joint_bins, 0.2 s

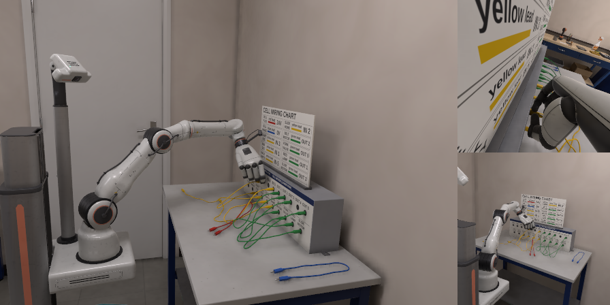R joints -17 39 53 -77 111 87, 772 45 129, 31 -5 -95, -17 -98 0, 0, tips 20 54 154, 27 79 157, 9 64 89, -14 62 79, -32 59 72. Torso joints 284. Base. Camera 66 -1282 573, 37 91 -20, 93 -37 4

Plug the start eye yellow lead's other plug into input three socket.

127 125 132 129 127 130 0 126 119 132 127 138 133 128 128 128 128 128 128 128 128 128 128 128 128 128
